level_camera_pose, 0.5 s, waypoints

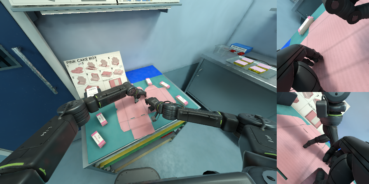R 66 518 365, -17 94 29, -48 -33 81, 11, tips 13 22 89, 15 54 90, 5 36 60, -8 34 53, -18 33 48. L 18 566 468, -3 100 8, -79 2 -61, 81, tips 16 11 102, 18 -89 104, 4 -93 105, -11 -90 102, -24 -88 86. Base. Head -5 46. Camera 1450, 0 72 69, 100 0 0
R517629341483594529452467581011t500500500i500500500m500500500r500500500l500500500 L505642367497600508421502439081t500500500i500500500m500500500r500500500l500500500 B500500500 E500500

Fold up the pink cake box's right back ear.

R513635350483594529452466581016t501497501i499505502m500500502r500500501l500500501 L504645366494600504420498440074t501495501i499500500m504521503 E499500
